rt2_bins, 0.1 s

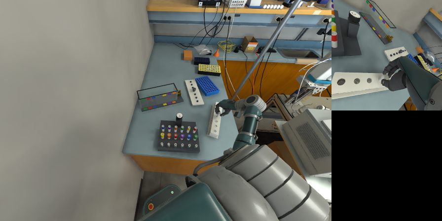R 340 -567 95, 4 1 -100, 98 19 4, 11, tips 15 35 125, 23 61 124, 3 60 123, -10 40 66, -22 39 60. Base. Head -29 54. Camera 116 -41 742, 52 -28 -81, -48 -88 0

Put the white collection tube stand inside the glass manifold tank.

0 129 128 135 128 127 127 255 128 128 128 128 128 128 128 128 128 128 128 128 128 128 128 128 128 128 128 128
